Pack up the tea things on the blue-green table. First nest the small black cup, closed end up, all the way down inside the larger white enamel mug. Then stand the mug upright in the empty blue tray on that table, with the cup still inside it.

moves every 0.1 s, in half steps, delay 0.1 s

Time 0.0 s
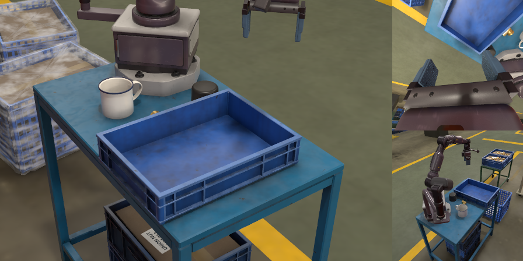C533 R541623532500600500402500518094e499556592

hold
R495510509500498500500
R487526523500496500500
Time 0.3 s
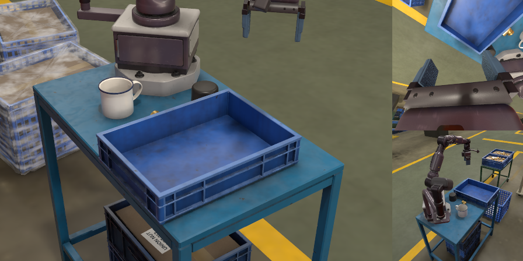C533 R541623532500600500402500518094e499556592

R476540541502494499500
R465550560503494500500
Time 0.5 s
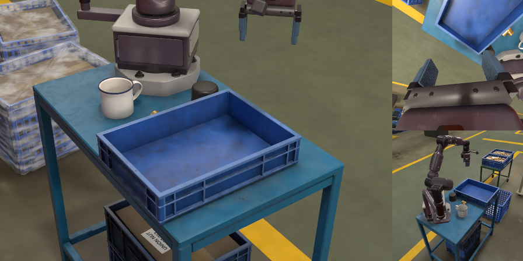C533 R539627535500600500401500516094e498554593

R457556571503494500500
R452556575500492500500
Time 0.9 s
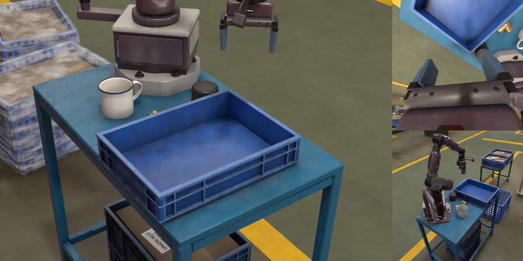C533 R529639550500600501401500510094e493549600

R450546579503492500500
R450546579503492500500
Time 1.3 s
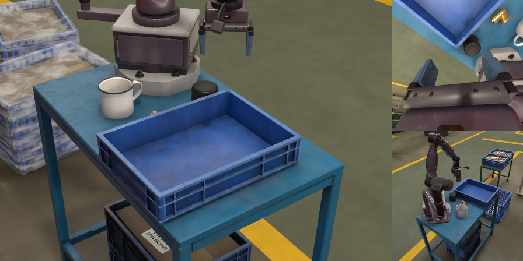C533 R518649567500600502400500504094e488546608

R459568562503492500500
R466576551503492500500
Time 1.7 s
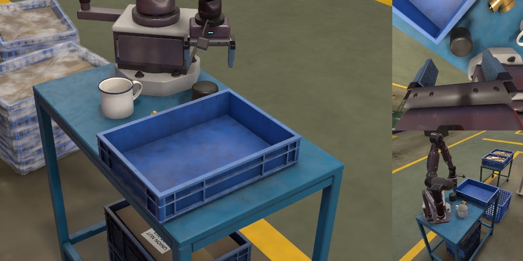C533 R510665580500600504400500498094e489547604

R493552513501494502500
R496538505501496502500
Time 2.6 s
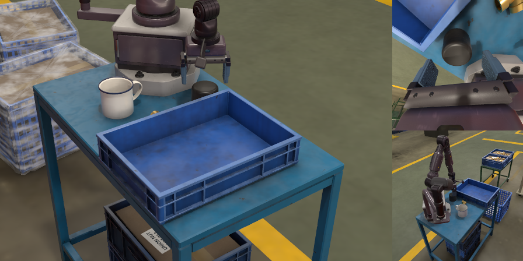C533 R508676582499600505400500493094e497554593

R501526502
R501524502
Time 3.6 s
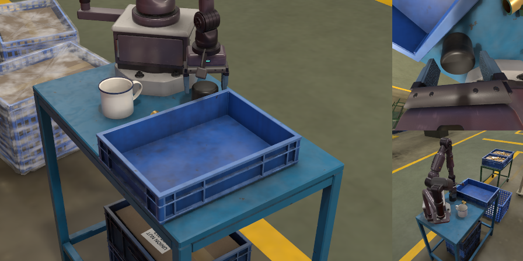C533 R508682583499600505400500493071e501559587

hold
R500502500
hold
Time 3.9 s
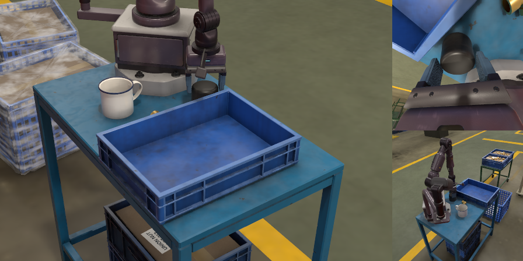C533 R508682583499600505400500493071e501559587

hold
R500478500
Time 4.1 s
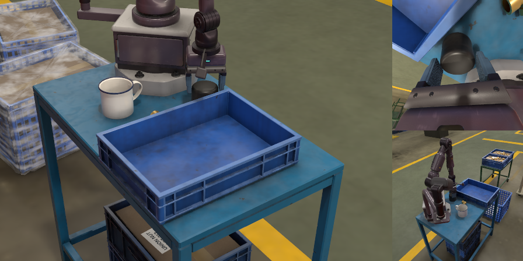C533 R508682583499600505400499493071e502559587

R500450500
R499424498
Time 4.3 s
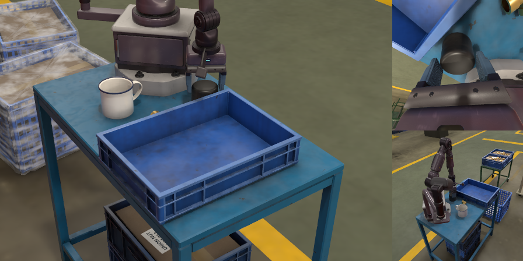C533 R508681583499600505400499493071e500558589

R496408495500502500500
R485410474502506499500
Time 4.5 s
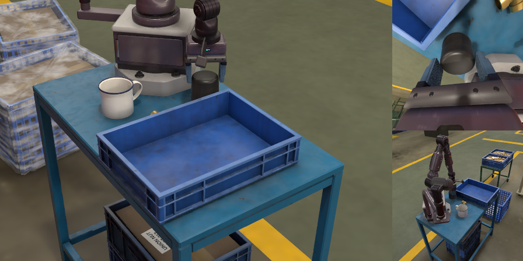C533 R508672582499600505400500493071e495552596

R469426453504512499500
R447454438506518501500
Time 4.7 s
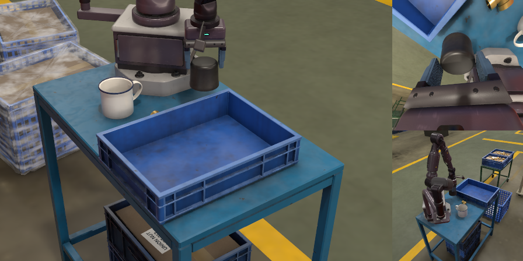C533 R507662580500600505400500495071e487546605

R427480435506522501500
R412496445504524499500
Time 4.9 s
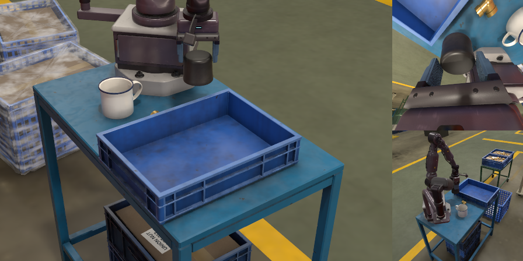C533 R502657574500600507400500501071e483545607

R404500458504524499500
R399502474506524501500
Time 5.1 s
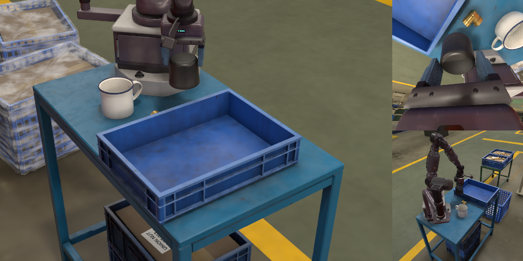C533 R492656567502600509401501510071e481546604

R396502490506524501500
R395500505506524501500
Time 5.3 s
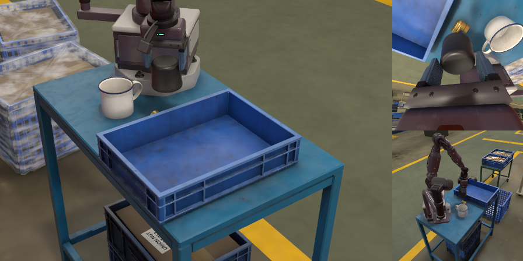C533 R482656564503599511402501519071e478546602

R398500518506524501500
R409500533506524501500
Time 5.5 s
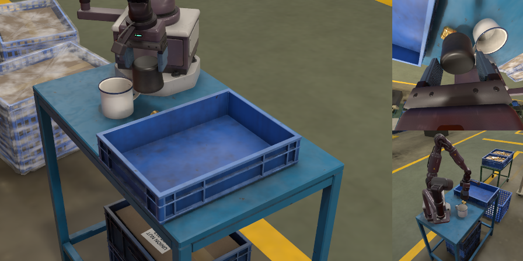C533 R470656564504599513404500528071e475547601

R423502542507524499500
R443508541507524499500
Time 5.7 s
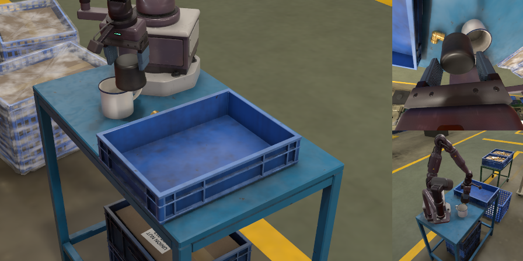C533 R458656568506599515408500539071e471547602

R461514538506522501500
R477518526504518499500
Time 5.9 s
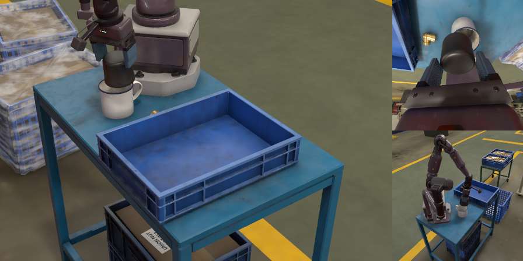C533 R454657572508598516411500545071e470547602

R491518515503512500500
R496510505
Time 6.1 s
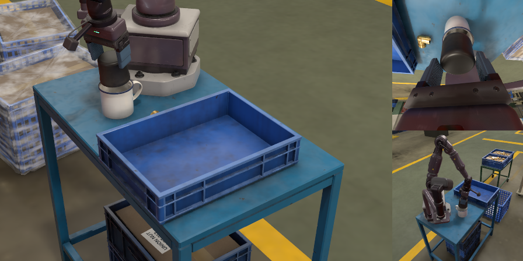C533 R451659575509598518415499552071e468548599

hold
R500500500
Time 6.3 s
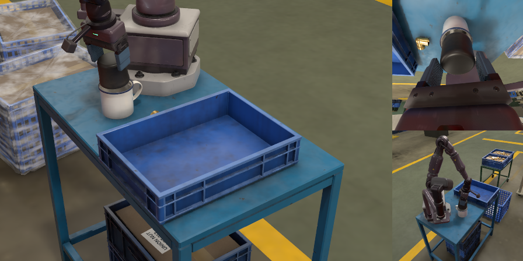C533 R450660575509598518415498553071e468548599

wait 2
R503504500502500499500
R504508502
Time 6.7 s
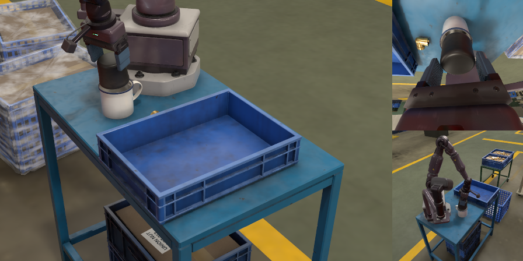C533 R450660575509598518415498553071e468548599

R504510502502500499500
R504510502
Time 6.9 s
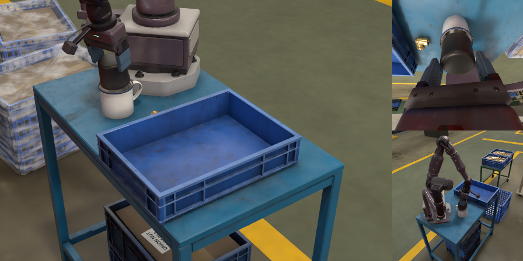C533 R451661576509598518415498553071e468548598

R500512500
R499510498
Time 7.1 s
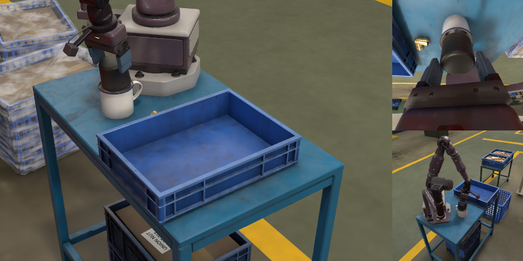C533 R451662576510598519415498553071e467549597

R498506494
R497504492
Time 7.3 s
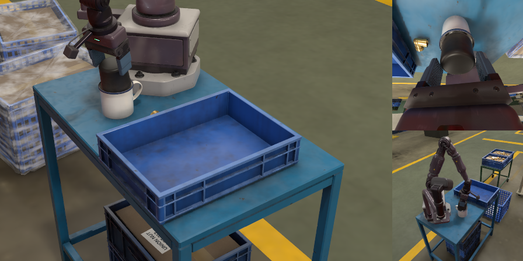C533 R451663576510598519415498553071e467549596

R496506495497500502500
R500508500492500503500
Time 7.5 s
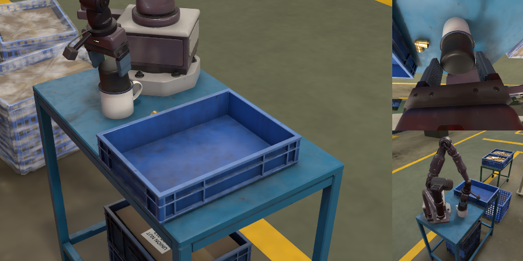C533 R451664575510598519415498553071e467550595

R501510502489500506500
R500512500488500507500
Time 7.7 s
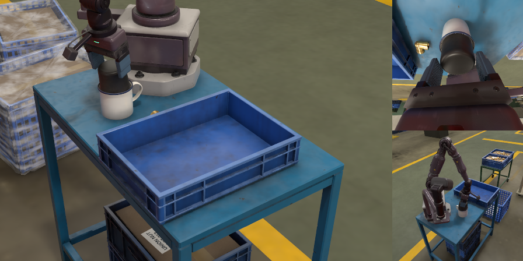C533 R451665575509598516415499553071e466550595

R499512498485500507500
R499510498488500504500
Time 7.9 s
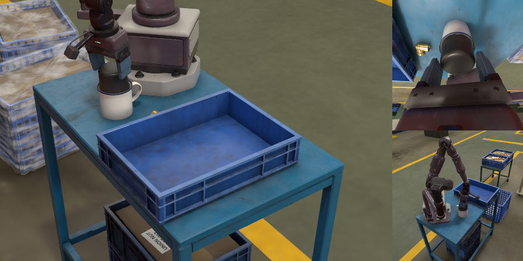C533 R451666575506599512415499553071e466550595

R500510500
R501510502
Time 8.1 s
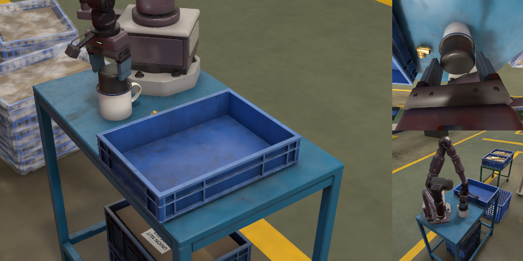C533 R451667575504600506415500553071e466550596

R501510502
R500512500
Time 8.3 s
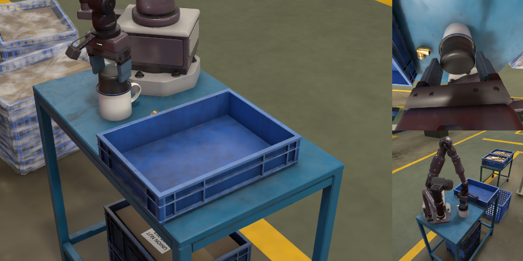C533 R451668575504600506415500553071e465550595

R498512501
R500510500
